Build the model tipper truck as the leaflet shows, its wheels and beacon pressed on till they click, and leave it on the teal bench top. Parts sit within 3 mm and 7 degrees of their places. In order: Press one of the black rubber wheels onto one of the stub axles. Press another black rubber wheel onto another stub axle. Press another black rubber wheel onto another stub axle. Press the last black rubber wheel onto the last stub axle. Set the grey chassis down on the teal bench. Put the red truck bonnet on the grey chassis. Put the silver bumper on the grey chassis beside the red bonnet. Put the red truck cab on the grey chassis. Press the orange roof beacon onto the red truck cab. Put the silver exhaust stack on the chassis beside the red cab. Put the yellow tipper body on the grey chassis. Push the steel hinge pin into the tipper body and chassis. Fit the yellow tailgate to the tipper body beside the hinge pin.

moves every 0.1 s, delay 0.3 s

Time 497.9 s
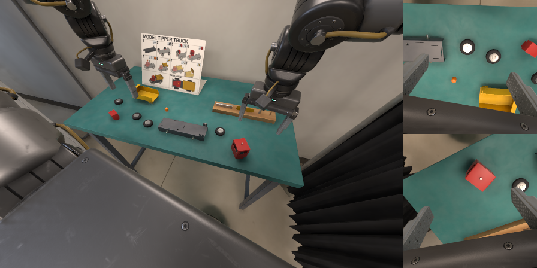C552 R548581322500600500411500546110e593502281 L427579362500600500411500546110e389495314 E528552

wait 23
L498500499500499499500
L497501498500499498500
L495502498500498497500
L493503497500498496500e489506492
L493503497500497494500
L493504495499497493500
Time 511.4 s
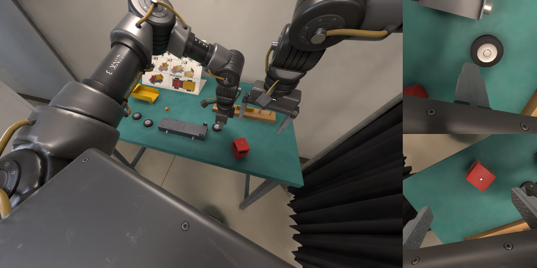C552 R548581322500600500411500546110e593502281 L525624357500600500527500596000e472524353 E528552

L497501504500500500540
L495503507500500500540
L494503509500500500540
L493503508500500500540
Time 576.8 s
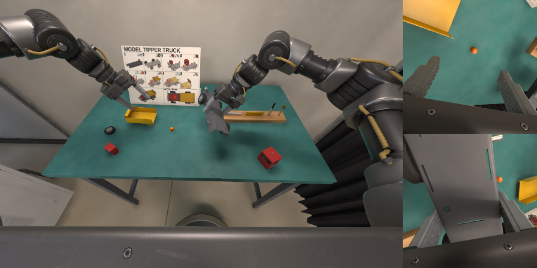C553 R513600355443582492419443489070e602549325 L432595363542591507588458522082e375523301 E500552

L448512495497498515500
L449513495497498515500
L450514495497497514500
L454515495497497513500e503498502
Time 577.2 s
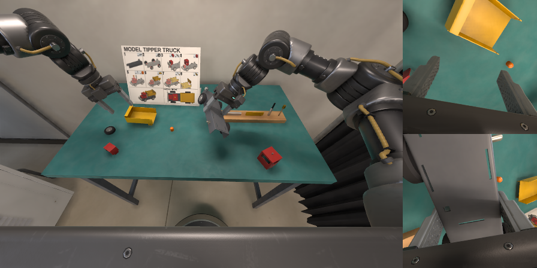C552 R513600355443582492419443489070e602549325 L411600361523597504594477526082e375520300 E500552

L461519495497498511500
L470523496498499509500
L480528497499499506500
L488528499499500504500e496521505
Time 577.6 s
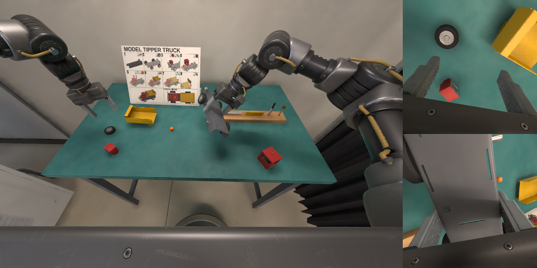C552 R513600355443582492419443489070e602549325 L393606359506600500595494530082e375520300 E500552

L494526499500500502500
L497524499
L500521499
L500518499
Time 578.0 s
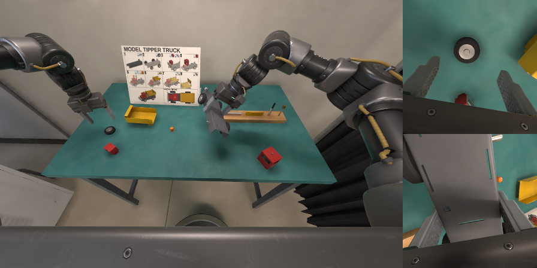C553 R513600355443582492419443489070e602549325 L387617358500600499595500531082e374527302 E500552

L500515499e498514502
L500514499
L500512499
L500510501
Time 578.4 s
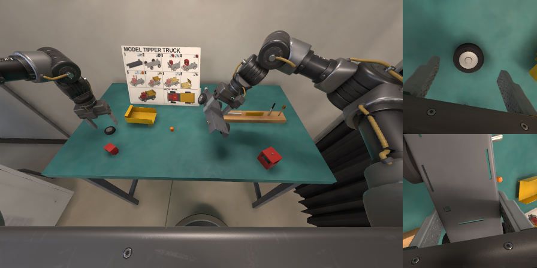C552 R513600355443582492419443489070e602549325 L386625358500600499595500531082e373532303 E500552

L500509500
L500509499
L500507499
L500507500
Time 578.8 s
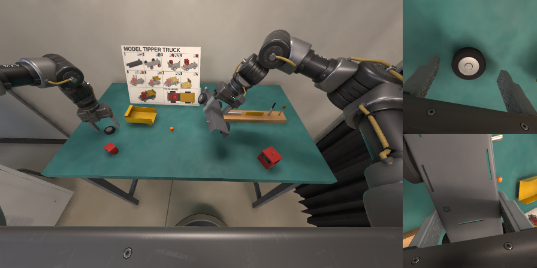C552 R513600355443582492419443489070e602549325 L386629358500600499595500531082e373535304 E500552

L500506500
L500506500
hold
hold
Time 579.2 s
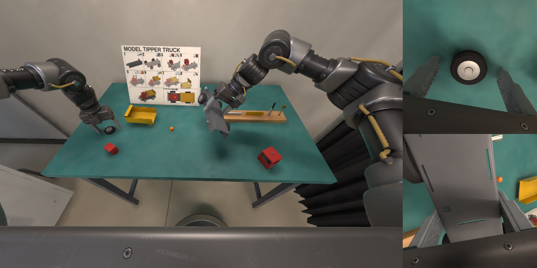C552 R513600355443582492419443489070e602549325 L386632358500600499595500531082e373537304 E500552

hold
L500499499500500500460
L500500499500500500460
L500500499500500500460
L500500500500500500460
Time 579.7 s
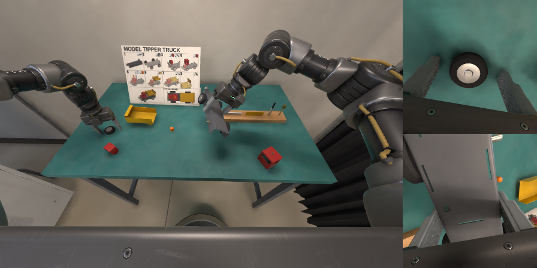C552 R513600355443582492419443489070e602549325 L386633358500600499595500531082e373537304 E500552

L501499500500500500460
L501499500500500500490
L500499500500500500490
L500500500500500500490
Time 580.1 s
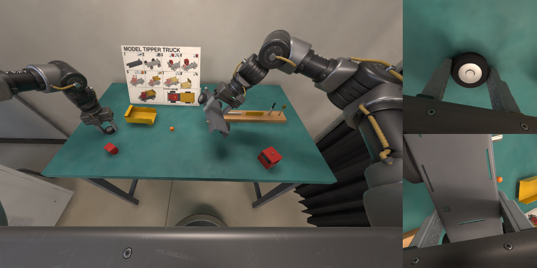C552 R513600355443582492419443489070e602549325 L386633358500600499595500531049e373537304 E500552

L500500499
hold
hold
hold
hold
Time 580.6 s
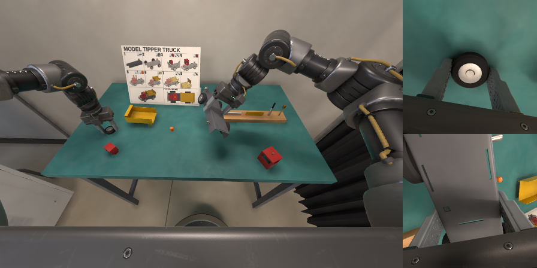C553 R513600355443582492419443489070e602549325 L386633358500600499595500531049e373537304 E500552

hold
L500492500
L500483500
L500471500
L499463500
L501454501
L504451501500500499500
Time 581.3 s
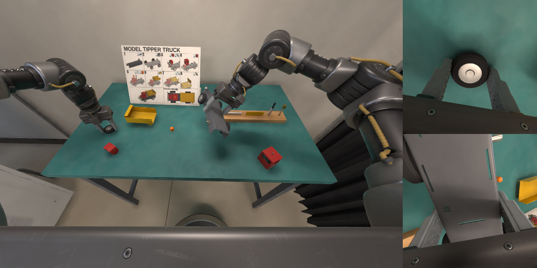C553 R513600355443582492419443489070e602549325 L386629358500600499595500531049e373534303 E500552

L515452498500501497500
L525459494501501494500
L538468490502502490500
L546477488502502488500e494487487
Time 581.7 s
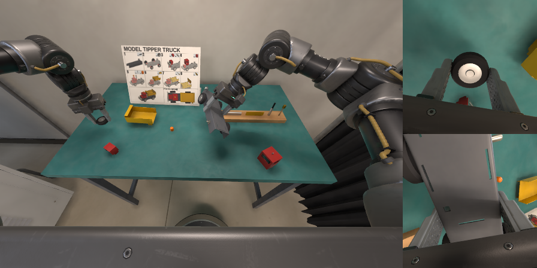C553 R513600355443582492419443489070e602549325 L387611358501600500595499531049e373525300 E500552

L551484488502502486500
L553487487502502486500
L553489487503503485500
L553489487503503486500
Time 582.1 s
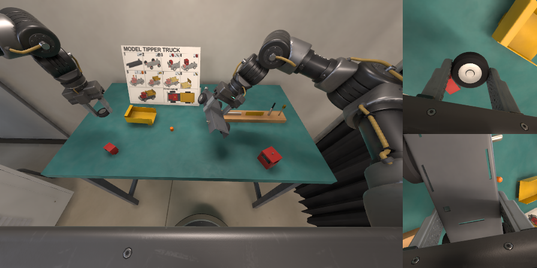C552 R513600355443582492419443489070e602549325 L403599355514599502595486528049e371520296 E500552

L553489486503502485500
L553487486503502485500
L552488486503503486500
L552487487503503486500e497507501
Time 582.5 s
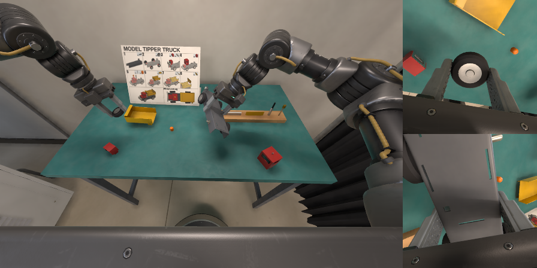C553 R513599355443582492419443489070e602549325 L423594350532595506592468524049e368523293 E500552

L552488488503503485500
L553487487503502485500
L553487486503502485500
L553486486503502485500e504508507
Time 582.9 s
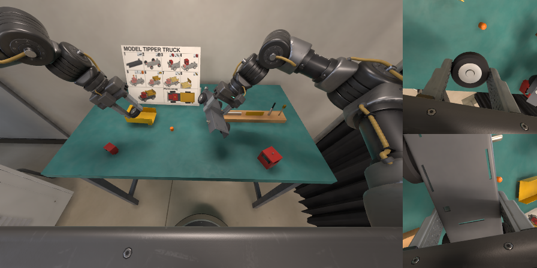C553 R513600355443582492419443489070e602549325 L444590345549587508585451519049e366526293 E500552

L552486486503503485500
L551486487503503486500
L550487488503502486500
L548489489503502487500
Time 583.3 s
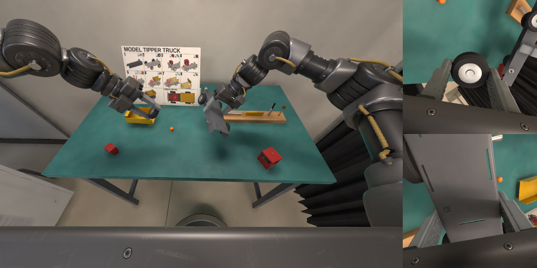C552 R513600355443582492419443489070e602549325 L464584340565576510574435514049e368529297 E500552

L542493491502502489500
L536497493501501492500e515507516
L527503497501500495500
L519507499
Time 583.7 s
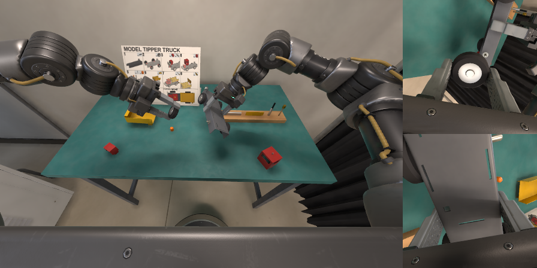C553 R513600355443582492419443489070e602549325 L484579335577563510562422509049e373534303 E500552

L510506500
hold
hold
hold
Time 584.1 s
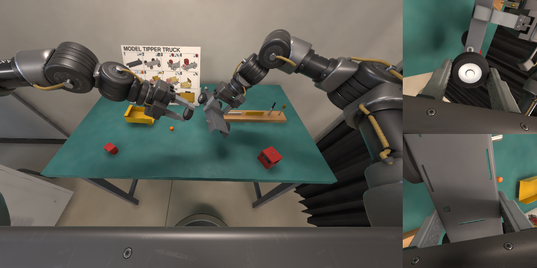C553 R513599355443582492419443489070e602549325 L493581334580558510558419508049e378535308 E500552

hold
L502502500
L504503500
L507505500
L509506500
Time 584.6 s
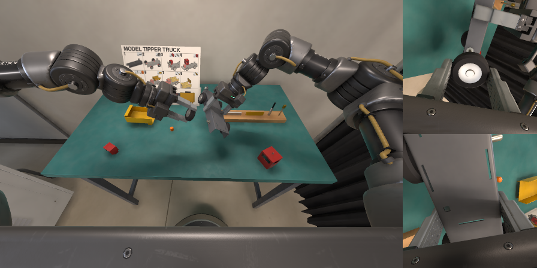C552 R513599355443582492419443489070e602549325 L494581334580558510558419508049e378535308 E500552

L510507501
L510507501501499500500
L510507500
L509507500
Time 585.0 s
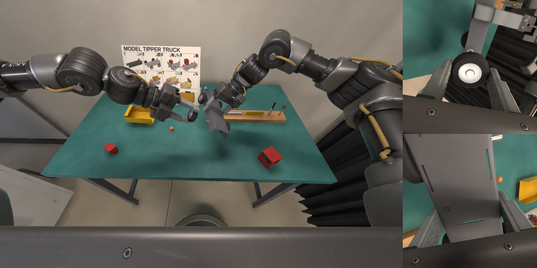C552 R513599355443582492419443489070e602549325 L497583334580558510558419508049e381537310 E500552

L510507500
L510507501
L510506501
L508506501
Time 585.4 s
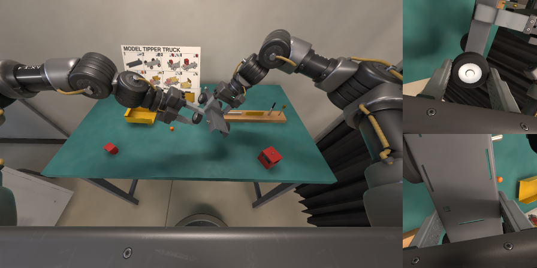C552 R513599355443582492419443489070e602549325 L500586335580558511558419508049e384539313 E500552

L506505501
L504503501
L503501500
hold
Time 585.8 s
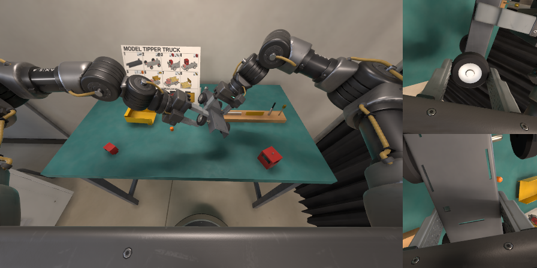C553 R513599355443582492419443489070e602549325 L504589335580558511558419508049e387540316 E500552

hold
hold
hold
hold
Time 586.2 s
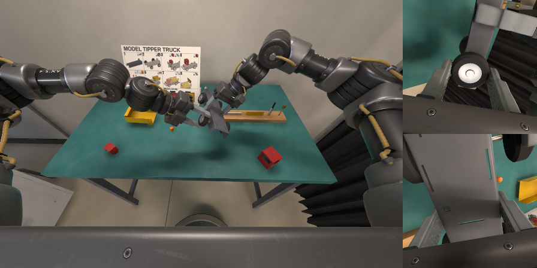C553 R513599355443582492419443489070e602549325 L505589336580558511558419508049e388541316 E500552

hold
L499500499
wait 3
L502499500500500499500
L503499500
L503500499
hold
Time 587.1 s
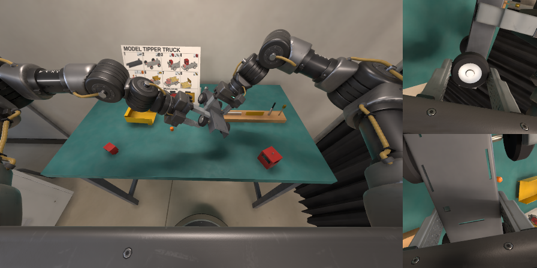C553 R513599355443582492419443489070e602549325 L505590336580558511558419508049e388541316 E500552

L501500499
L501500500
hold
L502500500
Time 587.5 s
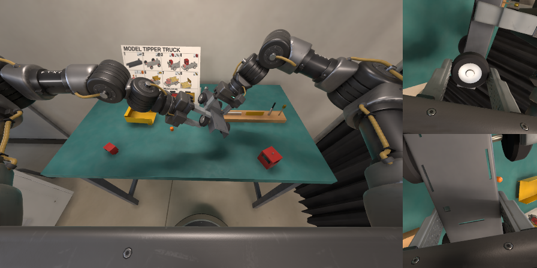C553 R513599355443582492419443489070e602549325 L506590335581558511557418508049e388541316 E500552

hold
L501501499e502497501
L501501499
L501501500
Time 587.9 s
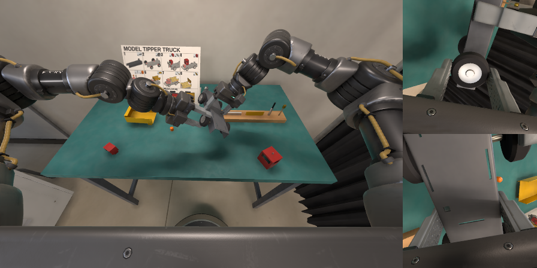C553 R513599355443582492419443489070e602549325 L507590336581558511557418508049e389541317 E500552

L502502500
L502501501
L503501500
L503501500
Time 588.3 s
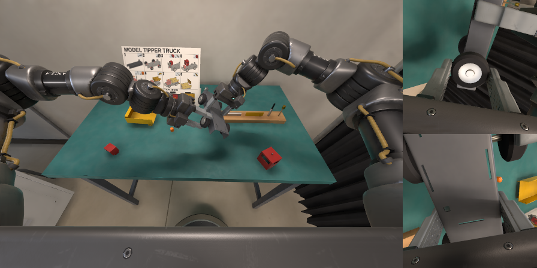C552 R513601355443582492419443488070e602549325 L507591336581558511557418508049e389542317 E500552

L503502500
L503502500
L503502500
L503501500
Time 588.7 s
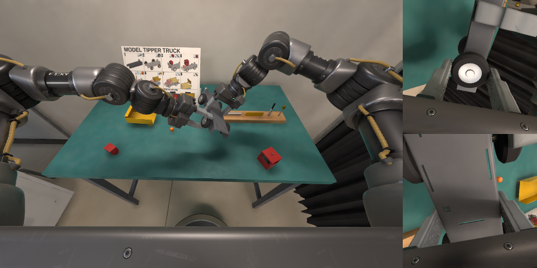C552 R513600355443582492419443488070e602549325 L508592336581558511557418508049e390543318 E500552

L503501500
L504502500
L504502500
L504502500
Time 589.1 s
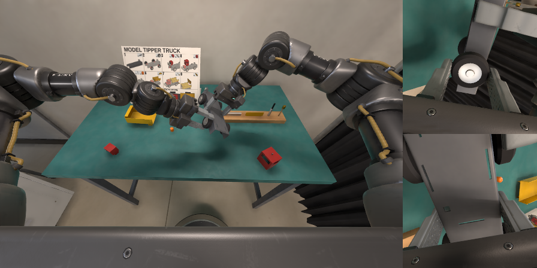C553 R513601355443582492419443488070e602549325 L509593336581558511557418508049e391543318 E500552

L505503500
L505503500
hold
hold
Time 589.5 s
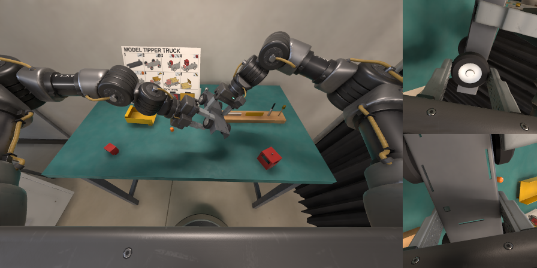C553 R514601355443582492419443487070e603549325 L510593336581558512557418508049e392544319 E500552

hold
L501501500
L500499500
L498498500
L497497500
L496497500
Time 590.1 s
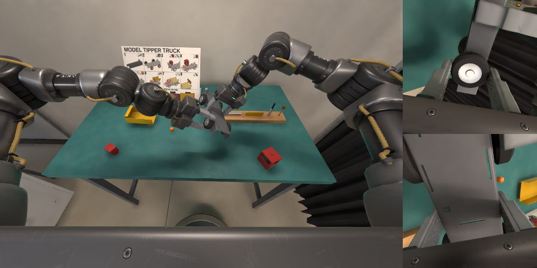C553 R514601355444582492419443487070e602549325 L510593336581558512557418508049e392544319 E500552

L496497500
L496497499
L496497499
hold
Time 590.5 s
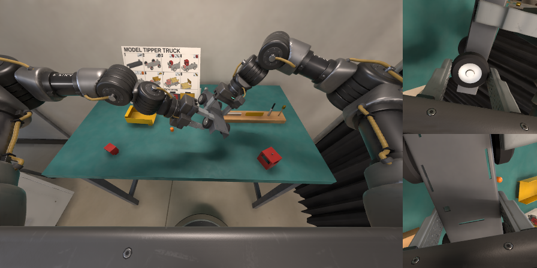C553 R513600355443582492419443489070e602549325 L509593336581558511557418507049e391543318 E500552

hold
hold
L500500500500500500527
L502501500
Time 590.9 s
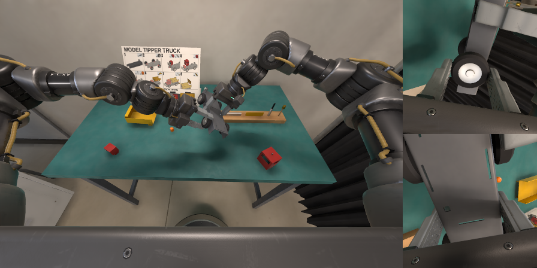C553 R512600355443582492419442489070e602549325 L508592336581558511557419507049e390543318 E500552

hold
hold
hold
hold
hold
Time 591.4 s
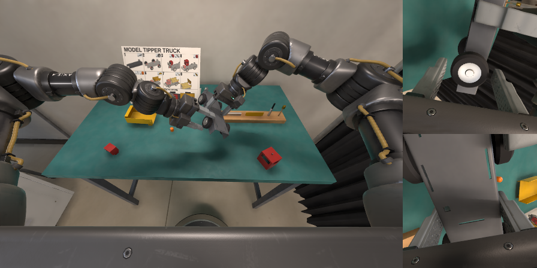C553 R513601355443582492419443489070e602549325 L508593336581558511558419507076e391543318 E500552

hold
L494496499500500500496
L486490498
L477483497
L470479497499499500500
L462478497498496501500e469482474
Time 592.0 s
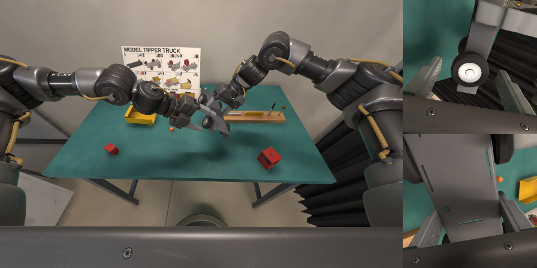C553 R513601355443582492419443489070e602549325 L507592336581558511557419508072e388542316 E500552

L455481497496493503500
L454489497493489505500
R500499499500500499500 L458497497491487507500
R498504497501499496500 L464503498491485508500
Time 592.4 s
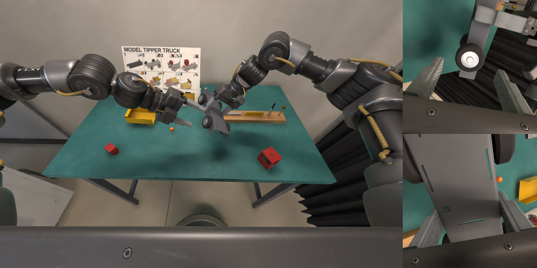C553 R513600355443582492419443489070e602549325 L494583335580559513558419511072e377536307 E500552

R497509495502498492500 L468507500491484508500
R495512493502497489500e481486506 L470509500491484508500
R495513492503497487500e477480506 L470509501490485508500e495487489
R495513491503497486500 L470508500490485508500
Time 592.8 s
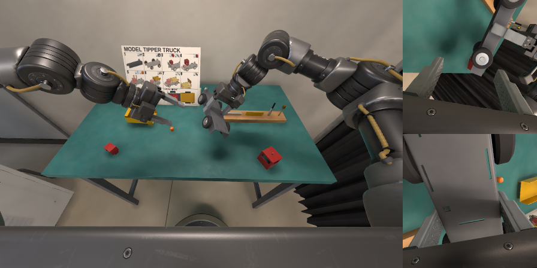C552 R513601354446584492417446487070e600548326 L478582334571567520561427531072e369531298 E500552

R496512491503497486500e472481506 L470508500491484508500
R496514491503497486500e470480505 L471509499491484508500
R496514492503497486500 L470508499491484508500
R495514492503497487500e467484503 L470508499491485507500
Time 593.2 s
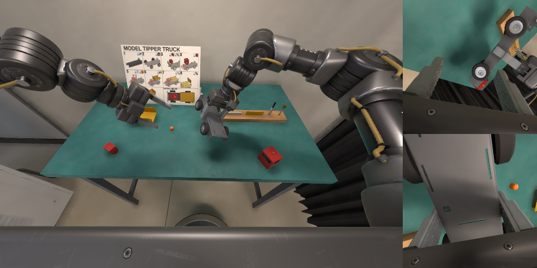C552 R511606351462592494409462482070e590540328 L466585334559577524558438553072e367526294 E500552

R495512493503498487500e466482501 L469509499491485507500
R496512493503498488500 L469509499491485508500
R497512493502498489500e468489500 L469508499490484508500
R498510495502498491500e473489499 L471506499491484508500
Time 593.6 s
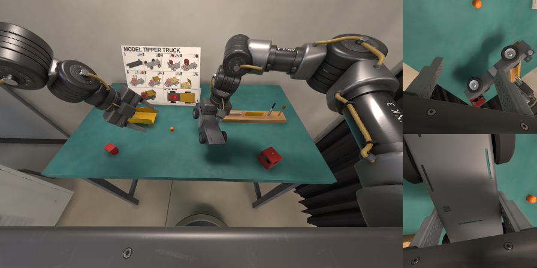C553 R509613348480598496405480477070e577534329 L454589334546585525550452572072e366524291 E500552

R499510497501498492500 L471507499491484508500
R499510497501498495500e482498499 L471507498491485508500
R499509498501499496500 L471507498490485508500
R500508498 L471507498490485508500
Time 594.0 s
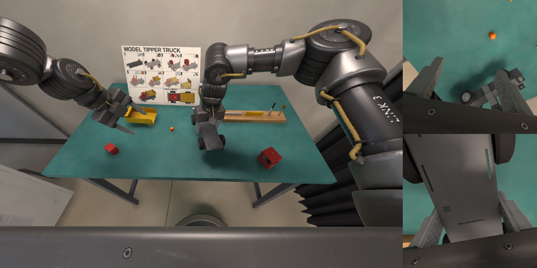C552 R508618346495600499404495474070e566531329 L442593333531592522537466587072e366522290 E500552

R500508498500500498500 L470507498491484508500e504490500
R500507499 L471508497491484507500e505487498
R500506499 L472507497492484507500
R500506500 L474508497492483506500e505492500
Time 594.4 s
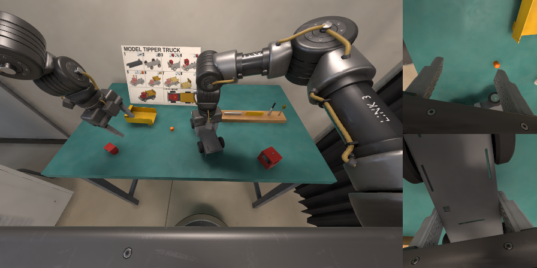C552 R507621345500600500404500473070e562532329 L430595333517597515520482596072e367520290 E500552

R500505500 L477508498493482505500e504492500
R500505500 L481510498495482504500
R500504500 L483511498496482503500
R500504500 L485512498497481503500
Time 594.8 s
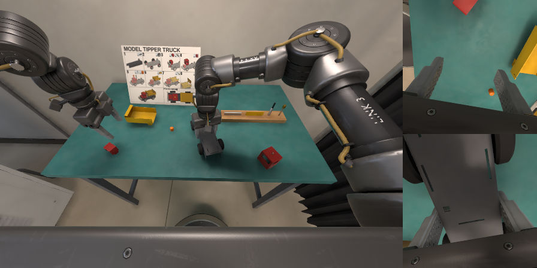C552 R507624345501600500404501473070e561533329 L419598332507600506498494600072e368516290 E500552

R500503500 L486513498497480502500
R500503500 L488513498498481501500
R501503500 L489512498499481501500e496506499
R500502499 L491512498499481501500
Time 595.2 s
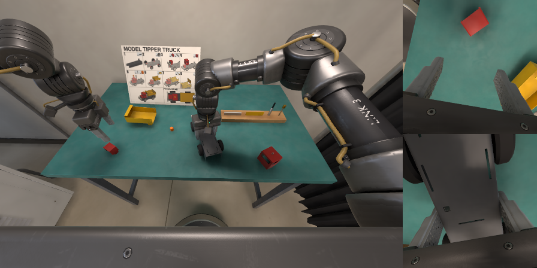C552 R507626345501600500404501473070e561535330 L412603331502600502473499596072e368518291 E500552

R500502499 L492512498499480500500
R500502499 L492513497500480500500
R500502500 L491513497500481500500
L492513497500481500500
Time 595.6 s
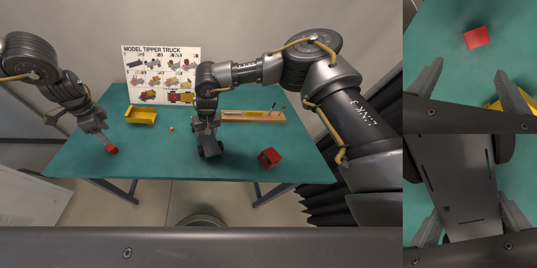C552 R507628345501600500404501473070e561536330 L408608330500600500448501585072e366521290 E500552

R499501500 L492513497500482500500
R500501500 L493512498500483500500
L494510499500485500500e498504498
R501500499 L496508499500487500500
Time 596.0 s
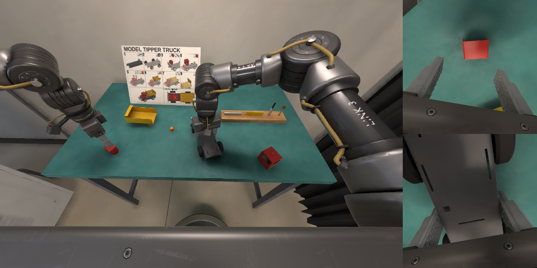C552 R507629345501600500404501473070e561537330 L405614329501600500427501568072e363526289 E500552

R500500499 L497506499500490501500
L499503499500494501500
hold
hold
